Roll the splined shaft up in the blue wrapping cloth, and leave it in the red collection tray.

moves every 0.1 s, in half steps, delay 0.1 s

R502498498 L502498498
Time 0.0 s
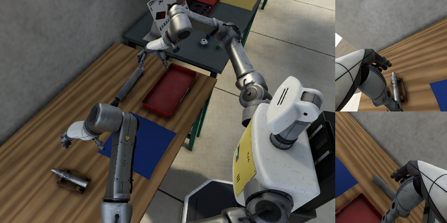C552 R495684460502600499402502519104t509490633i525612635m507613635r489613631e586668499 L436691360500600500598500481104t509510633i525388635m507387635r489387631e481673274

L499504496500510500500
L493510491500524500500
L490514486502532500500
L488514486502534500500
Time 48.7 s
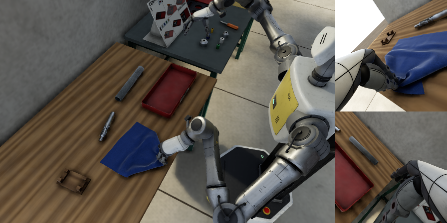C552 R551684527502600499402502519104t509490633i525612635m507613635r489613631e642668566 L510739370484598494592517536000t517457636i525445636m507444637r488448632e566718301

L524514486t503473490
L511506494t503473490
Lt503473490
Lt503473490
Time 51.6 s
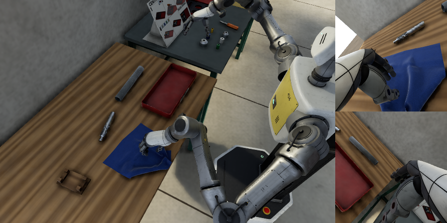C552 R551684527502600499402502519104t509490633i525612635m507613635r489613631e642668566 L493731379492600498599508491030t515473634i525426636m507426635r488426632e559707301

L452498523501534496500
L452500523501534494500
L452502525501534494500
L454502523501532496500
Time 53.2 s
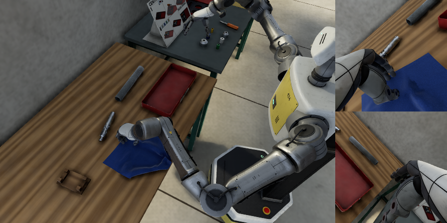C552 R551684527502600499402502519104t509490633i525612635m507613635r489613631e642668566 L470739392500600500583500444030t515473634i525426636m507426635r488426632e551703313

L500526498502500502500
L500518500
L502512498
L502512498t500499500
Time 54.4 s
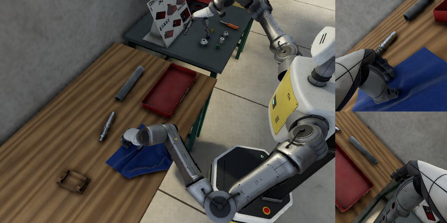C552 R551684527502600499402502519104t509490633i525612635m507613635r489613631e642668566 L478742387498600501585502447028t515469633i524425636m507426635r488426632e556706306

L547508473500496498500t499504501
L547508473500496498500i501502499
L547508473498496498500t499505501
L547508473498496498500t499506502
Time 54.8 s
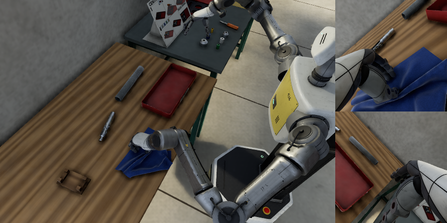C552 R551684527502600499402502519104t509490633i525612635m507613635r489613631e642668566 L488742382498600501586502449025t516468633i525427635m507426635r488426632e561707298

L547508473500496498500t499508502i500499500
L544508474500496498500t498508502i500499501
L538508477498496498500t498510502
L524508486t498510501
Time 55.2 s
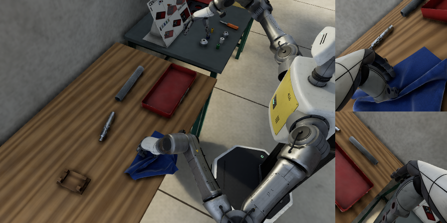C552 R551684527502600499402502519104t509490633i525612635m507613635r489613631e642668566 L495742378499600500587501452027t515469634i525426636m507426635r488426632e567707292

Lt498510501
L505508497500500498500t498510501
hold
hold
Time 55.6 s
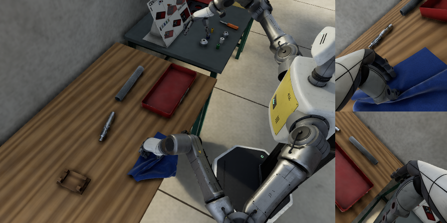C552 R551684527502600499402502519104t509490633i525612635m507613635r489613631e642668566 L496742377500600500588501452029t515472634i525427636m507426635r488426632e567706291

hold
Lt499508501i500499500
hold
L503506496
Li500498500
hold
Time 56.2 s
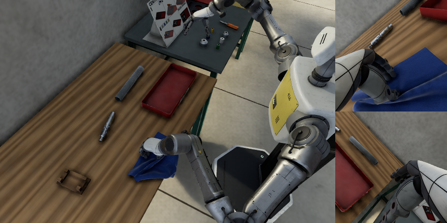C552 R551684527502600499402502519104t509490633i525612635m507613635r489613631e642668566 L496742377500600500588500452032t515474634i525426635m507426635r488426632e567706291

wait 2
L505506495500498500500t499506501i500501500
L518506489500494500500t499505501
L531506482500490500500
L538506477502488500500
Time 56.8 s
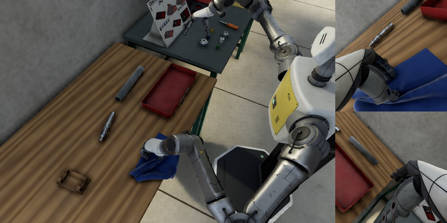C552 R551684527502600499402502519104t509490633i525612635m507613635r489613631e642668566 L499742376500600500590500455032t514474635i525426635m507426635r488426632e569707290

L538508475500488500500t499504500
L538508477500488500500t499503500
L533506481500488500500
L522506487t499504501
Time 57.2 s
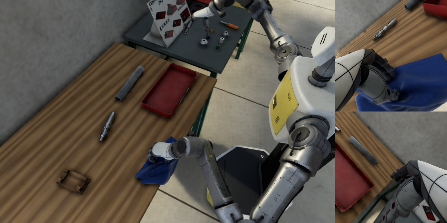C552 R551684527502600499402502519104t509490633i525612635m507613635r489613631e642668566 L507742371499600501593501464031t515473634i525426635m507426635r488426632e574707285

hold
hold
hold
hold
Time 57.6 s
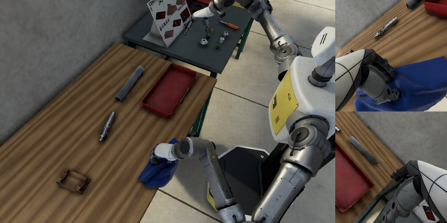C552 R551684527502600499402502519104t509490633i525612635m507613635r489613631e642668566 L507742371500600500593500464030t515472634i525427635m507426635r488426632e575707285

hold
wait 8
L508506489500498498500
L515506480499496496500
L518506474497496495500
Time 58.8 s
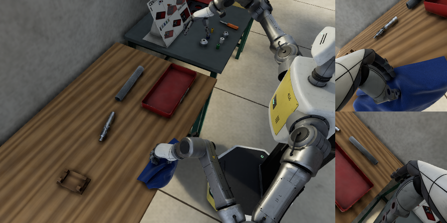C552 R551684527502600499402502519104t509490633i525612635m507613635r489613631e642668566 L508742370501600500594499465031t515473635i525426635m507426635r488426632e576706284

L520506475497498493500
L520506473499498494500t500498499
L518506476499496494500t501496499
L511506483
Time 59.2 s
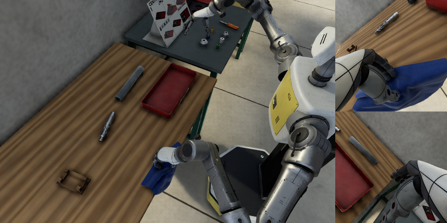C552 R551684527502600499402502519104t509490633i525612635m507613635r489613631e642668566 L512742365504600500594496467033t514475635i525426635m507426635r488426632e579704280

hold
hold
hold
L505506497498500498500
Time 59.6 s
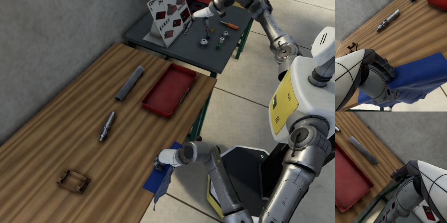C552 R551684527502600499402502519104t509490633i525612635m507613635r489613631e642668566 L513742364505600499595495468030t515473634i525427635m507427635r488426632e579703280

hold
Li499500501
hold
hold
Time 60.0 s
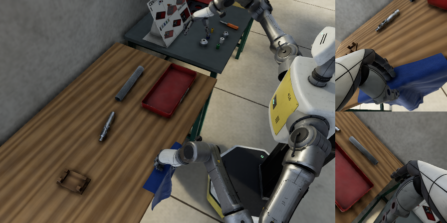C552 R551684527502600499402502519104t509490633i525612635m507613635r489613631e642668566 L513742364505600499595495468030t515473634i525426636m507426635r488426632e579703280

L503508496
hold
hold
Li500499500
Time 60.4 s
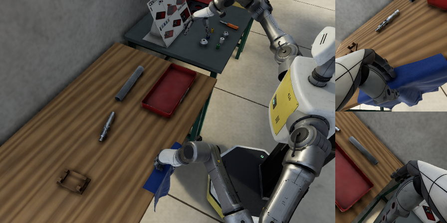C552 R551684527502600499402502519104t509490633i525612635m507613635r489613631e642668566 L513742364505600499595495468030t515473634i524427636m507426635r488426632e579703280

L503506496
hold
L503508496i500499500
hold
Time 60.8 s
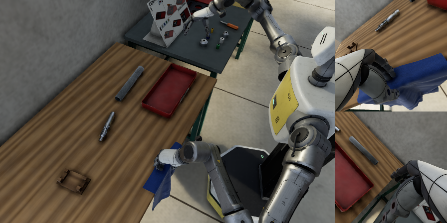C552 R551684527502600499402502519104t509490633i525612635m507613635r489613631e642668566 L513742364505600499595495468030t515473634i525427635m507426635r488426632e579703280

L503506496
hold
hold
L495508503
